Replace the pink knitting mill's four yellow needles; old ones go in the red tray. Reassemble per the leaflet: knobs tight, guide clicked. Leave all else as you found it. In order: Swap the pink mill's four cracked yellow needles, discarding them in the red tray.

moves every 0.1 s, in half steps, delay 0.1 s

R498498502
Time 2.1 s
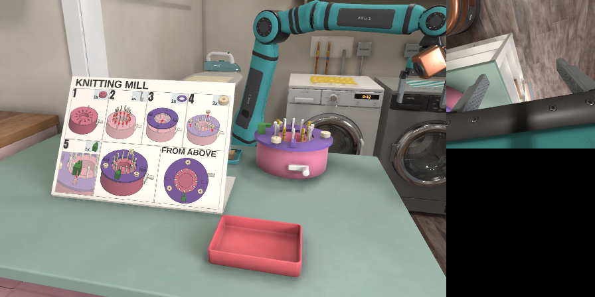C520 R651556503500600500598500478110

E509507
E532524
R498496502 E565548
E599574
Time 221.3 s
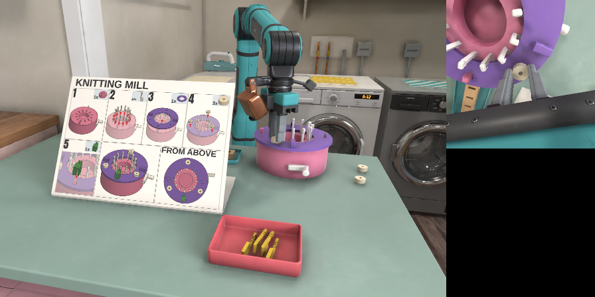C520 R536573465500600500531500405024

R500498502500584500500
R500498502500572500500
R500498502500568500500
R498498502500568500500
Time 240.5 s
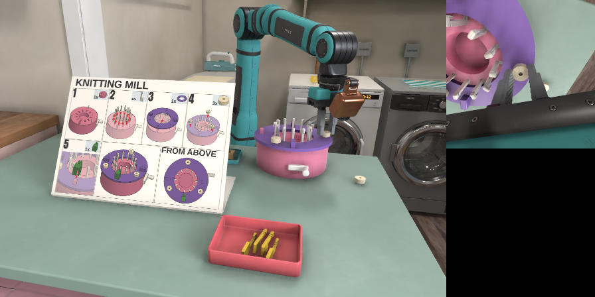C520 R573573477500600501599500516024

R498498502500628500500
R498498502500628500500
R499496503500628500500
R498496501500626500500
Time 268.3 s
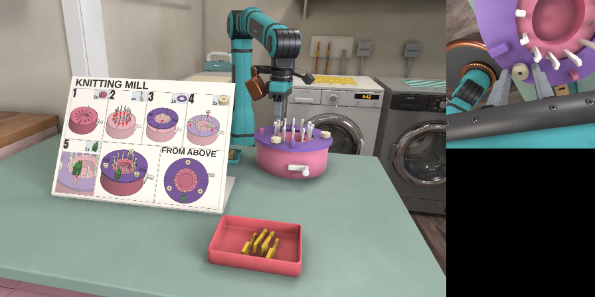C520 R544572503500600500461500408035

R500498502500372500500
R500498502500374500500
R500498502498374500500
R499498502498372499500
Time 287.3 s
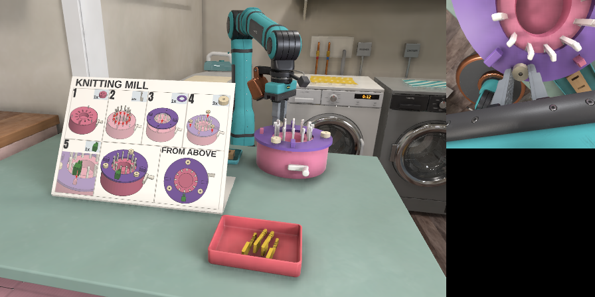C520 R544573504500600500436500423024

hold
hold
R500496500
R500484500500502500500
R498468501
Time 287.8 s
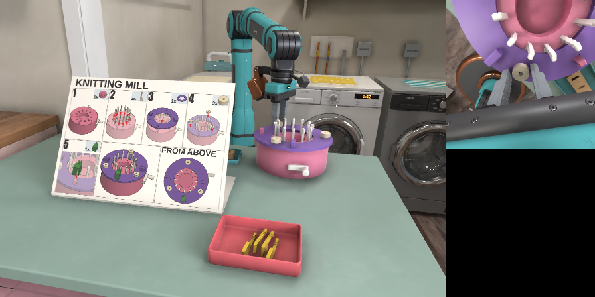C520 R544573504500600500436500423032

R493450504
R480442504498500501504
R447462506
R411490510500502500500
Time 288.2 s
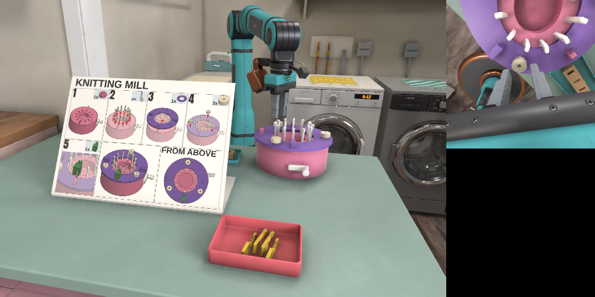C520 R542566504500600500435500424036

R378516514
R361526516500502500500
R353534516
R350536516498502501500
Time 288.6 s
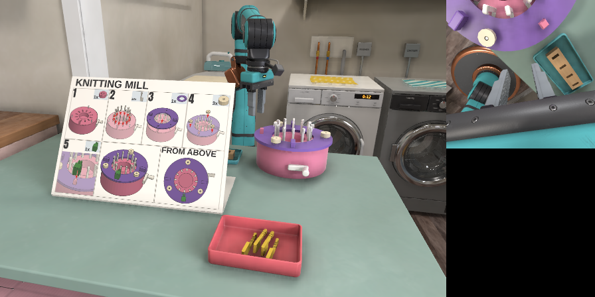C520 R523566505501600500434501425036

R349536515
R347536517500502503500
R347534514
R347534515500502503500
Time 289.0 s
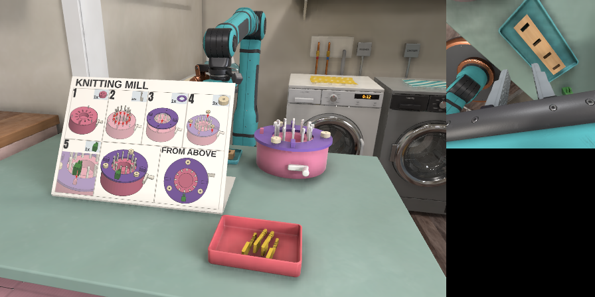C520 R495573508502600500434501425036

R350534515500504503500
R356534519
R373532515
R398528513
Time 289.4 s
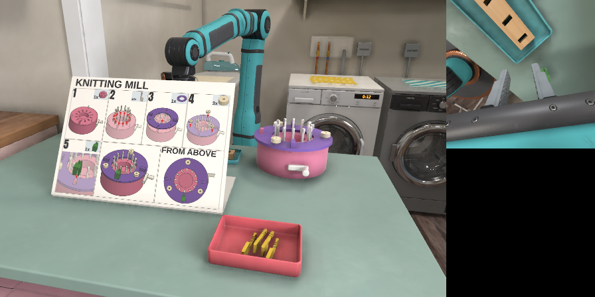C520 R468580511502600499432501426036

R433526507
R464526506
hold
hold
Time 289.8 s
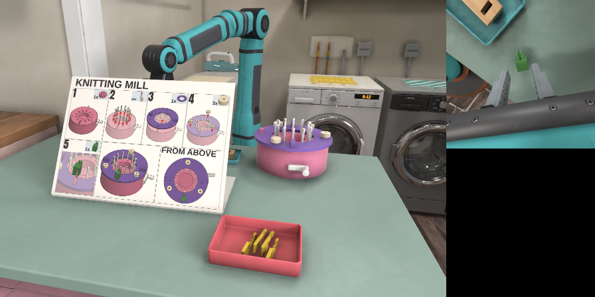C520 R453584512501600500432501426036

R501500501
hold
hold
hold
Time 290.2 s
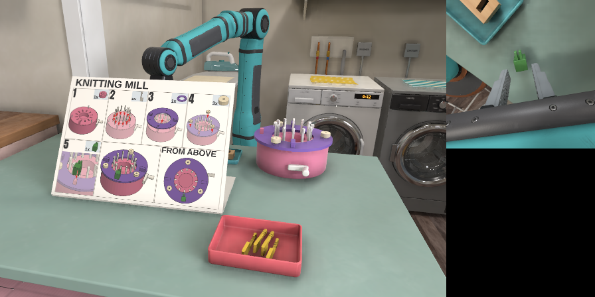C520 R453586512500600500432500426036

hold
hold
R503498500
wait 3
R501506501
R501518501
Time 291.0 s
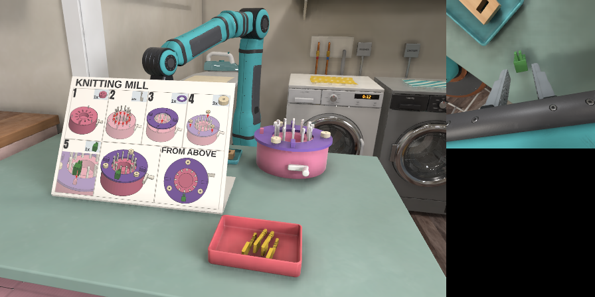C520 R453586512500600500432500426036

R501534501
R501544501500502500500
R500540500
R500528500
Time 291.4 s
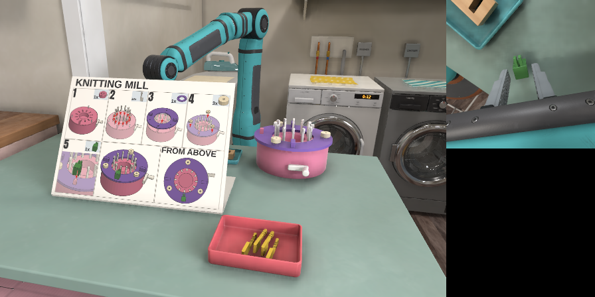C520 R453593512500600500432500427036

hold
R503504503
hold
R501498501500500500464
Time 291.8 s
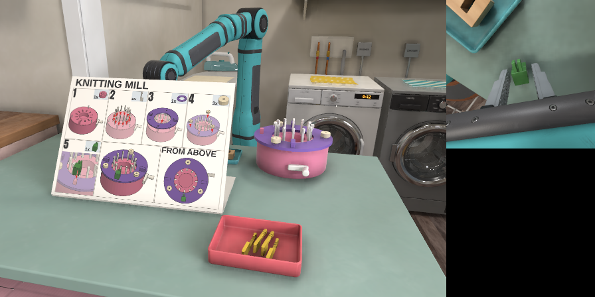C520 R453596512500600500432500427036

hold
hold
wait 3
R503484500
R510470499500498500500
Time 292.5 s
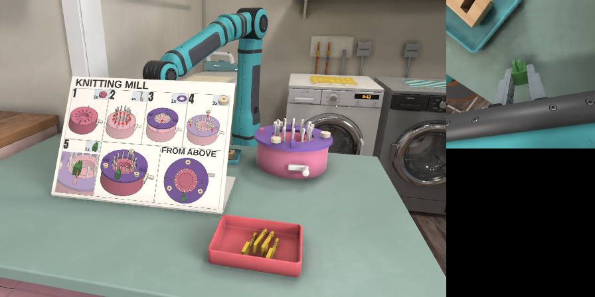C520 R453596512501600500432500427021

R533452491500492500500
R563444482500486500500
R596440469500480500500
R619442461500476500500
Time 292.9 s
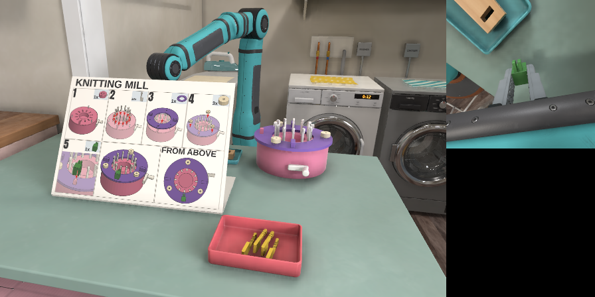C520 R458589510500600500435500424021

R630446457499474498500
R631450455499474498500
R632450456499472498500
R634450458499472498500
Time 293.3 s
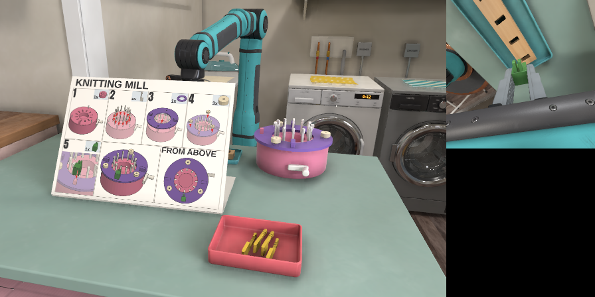C520 R480579502499600500447500415021

R632450458499472498500
R633450458499474498500
R630454458499474498500
R625460462501474497500
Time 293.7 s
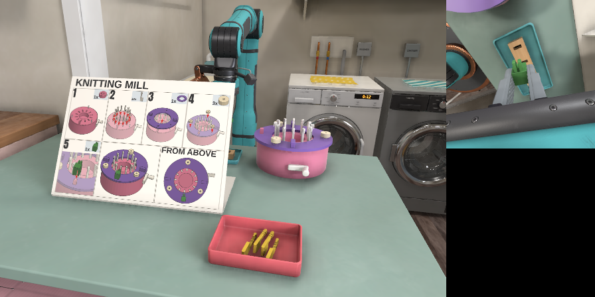C520 R504570494499600500463500407021

R607472467499478496500
R588488473499482496500
R558504485499488498500
R531516493
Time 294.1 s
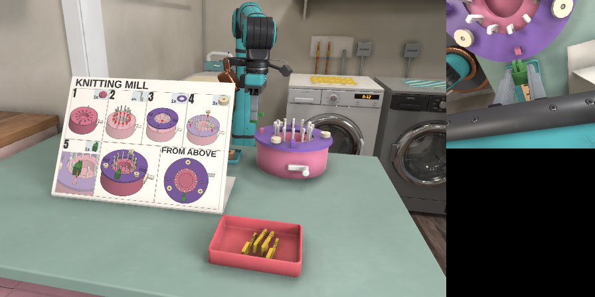C520 R525564488499600500477500403021

hold
R502506502
hold
hold
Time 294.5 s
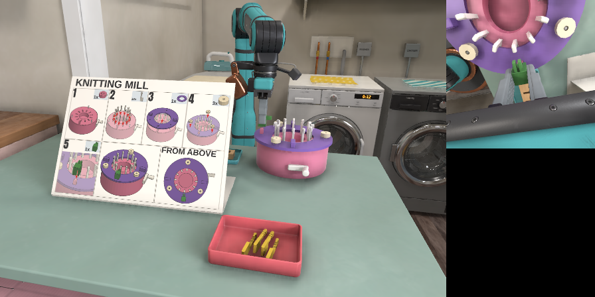C520 R529567487500600500480500402021

hold
hold
R498498500
hold
R498498502
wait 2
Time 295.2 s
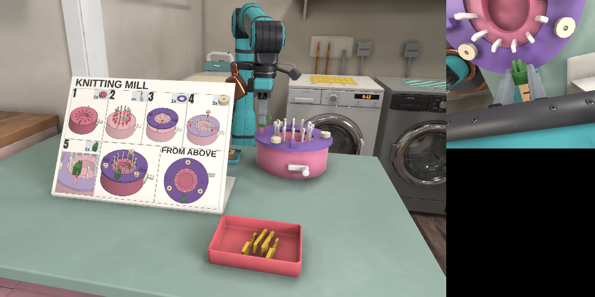C520 R529567486500600500480500402021

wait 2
R500502502500498500500
R500506502
R500508502
R500508502
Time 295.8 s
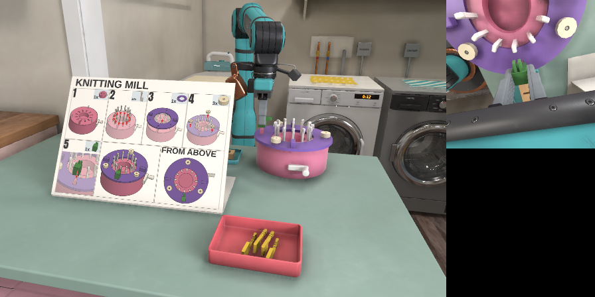C520 R529568487500600500480500402021

R500508502
R500510502
R500510502
R500512502
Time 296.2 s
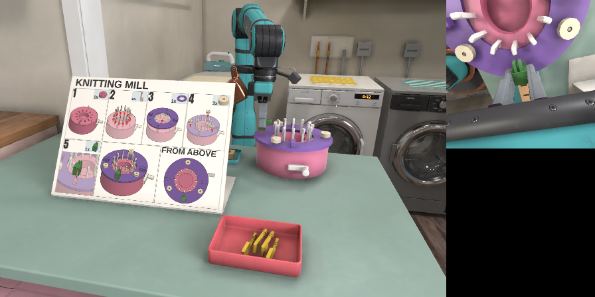C520 R529570487500600500480500402021

R500512502
R500512502
R500510502
R500508502
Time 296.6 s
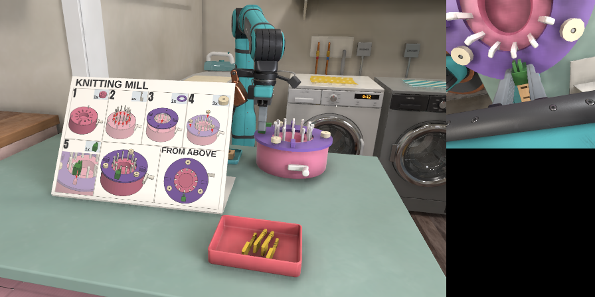C520 R529572487500600500480500402021

R500508502
hold
R500498502500500500500
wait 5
R500498502500500500529
hold
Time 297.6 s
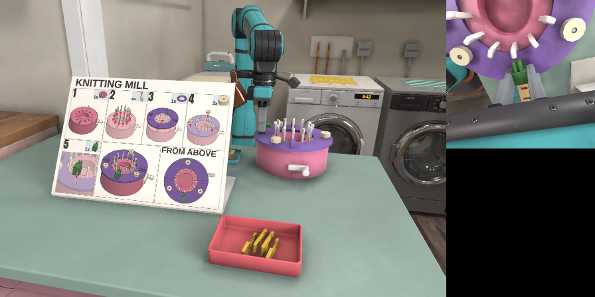C520 R529573487500600500480500402021

hold
R500498502
R500496502
R500488502
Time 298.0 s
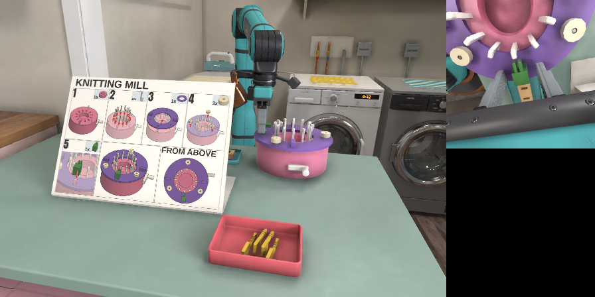C520 R529573487500600500480500402050

R500476502500500500510
R498454502
R498436502
R498416502
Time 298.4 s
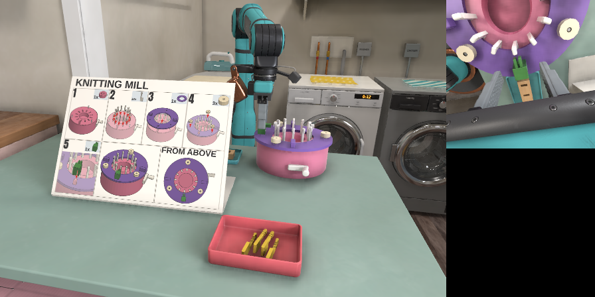C520 R529569487500600500480500402060

R498406502
R498410502
R498424502
R500446502
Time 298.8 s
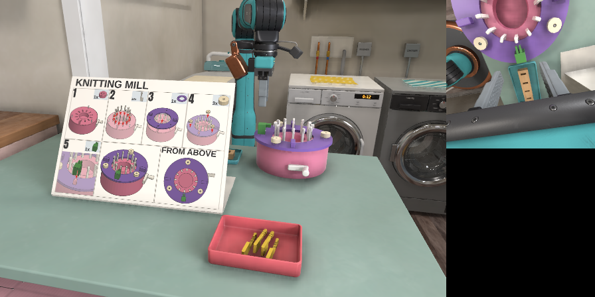C520 R529551487500600500480500402060

R500464502
R500480502
hold
hold
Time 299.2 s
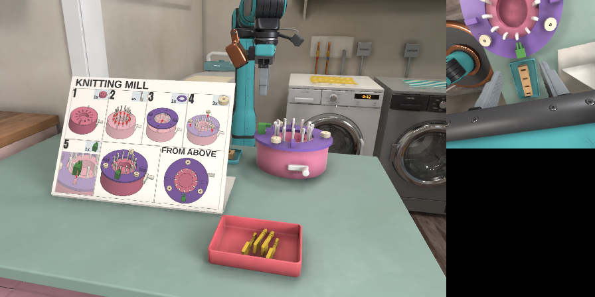C520 R529545487500600500480500402060

hold
hold
hold
hold
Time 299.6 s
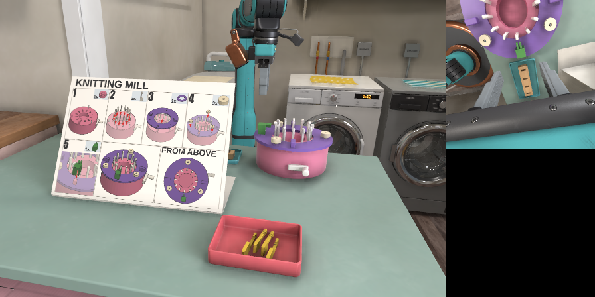C520 R529545487500600500480500402060

hold
hold
hold
hold
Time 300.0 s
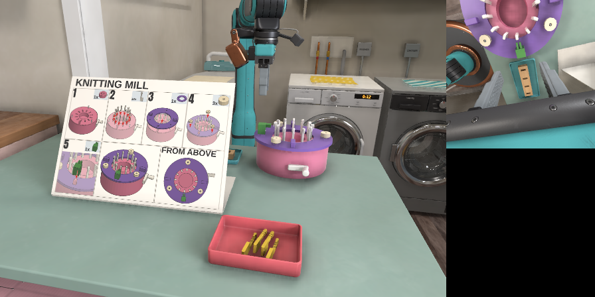C520 R529545487500600500480500402060

done
